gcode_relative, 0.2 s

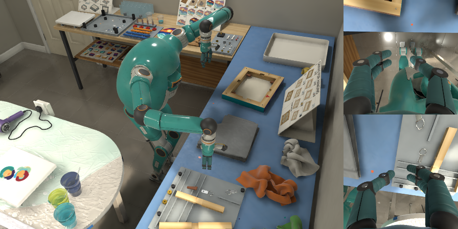R 553 -474 932, 0 0 -100, 28 -96 0, 25, tips 0 -22 145, 12 21 146, -12 21 146. L 293 138 1052, 0 1 -100, -1 -100 -1, 40, tips 0 29 146, 12 -28 147, -12 -28 147. Base. Camera 865 -1294 2027, -38 64 -67, 89 45 -7

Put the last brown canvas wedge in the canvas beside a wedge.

T1 G91 G1 X-2.6 Y-19.5 Z-7.7 A0.0 B0.0 C13.2 S25.3
T2 G91 G1 X0.0 Y0.0 Z0.0 A0.0 B0.0 C0.0 S40.4
